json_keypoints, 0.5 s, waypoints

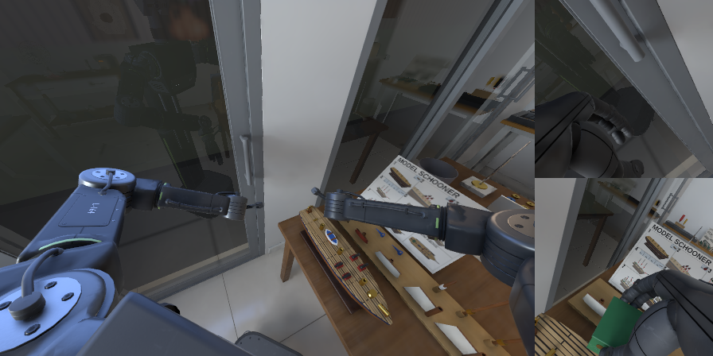R 592 -62 980, 22 14 -96, 81 -57 10, 45, tips 13 11 104, 20 69 105, 5 69 105, -8 36 47, -18 36 42. L 491 288 922, 9 -1 -100, -74 -67 -5, 26, tips 12 -21 104, 20 -59 106, 6 -59 105, -8 -34 55, -18 -33 50. Base. Camera 132 31 1518, 67 26 -69, 35 -94 0
{"right": {"points": [564.9, -79.7, 1095.7, 565.0, -43.8, 976.7, 618.0, -80.9, 983.3], "thumb": [12.6, 11.2, 104.4], "index": [20.0, 68.7, 105.5], "middle": [5.3, 69.0, 105.3], "ring": [-8.5, 36.1, 46.8], "little": [-18.4, 35.6, 42.5]}, "left": {"points": [480.7, 288.9, 1041.5, 474.1, 272.1, 920.6, 507.7, 302.9, 923.2], "thumb": [12.1, -20.5, 104.3], "index": [19.5, -58.9, 105.8], "middle": [5.7, -58.8, 105.0], "ring": [-8.5, -34.3, 55.1], "little": [-18.2, -32.9, 50.0]}, "base": [0.0, 0.0, 0.000]}

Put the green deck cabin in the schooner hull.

{"right": {"points": [592.8, -37.3, 998.2, 599.4, 5.2, 883.4, 635.3, -30.4, 883.4], "thumb": [14.0, 28.2, 101.5], "index": [19.3, 59.8, 104.6], "middle": [5.7, 61.9, 104.1], "ring": [-8.7, 35.9, 46.7], "little": [-17.9, 35.1, 42.9]}, "left": {"points": [480.8, 288.7, 1041.2, 474.1, 272.0, 920.4, 507.7, 302.8, 922.9], "thumb": [12.2, -20.6, 104.4], "index": [19.5, -59.0, 105.8], "middle": [5.7, -58.9, 105.0], "ring": [-8.5, -34.2, 54.5], "little": [-18.0, -33.0, 50.0]}, "base": [0.1, 0.1, 0.000]}
